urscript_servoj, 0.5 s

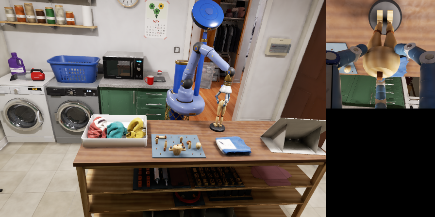R joints -22 9 19 113 -13 58 -6, 384 219 236, 12 -9 -99, 59 81 0, 53, tips 0 -34 146, 30 18 147, -30 18 147. Torso joints 593. Base. Camera 1718 -512 860, -88 17 -44, 15 99 7
servoj([-0.3779, 0.1503, 0.3381, 1.9714, -0.2342, 1.0047, -0.1043])
rq_move(159)
set_thumb([0.000, -0.034, 0.146])
set_index([0.030, 0.018, 0.147])
set_middle([-0.030, 0.018, 0.147])
set_torso([0.593])
set_base([0.000, 0.000, 0.0000])

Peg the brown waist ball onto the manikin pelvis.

servoj([-0.3749, 0.1342, 0.3397, 1.9495, -0.2233, 1.0400, -0.1176])
rq_move(148)
set_thumb([0.000, -0.037, 0.146])
set_index([0.033, 0.019, 0.147])
set_middle([-0.032, 0.019, 0.147])
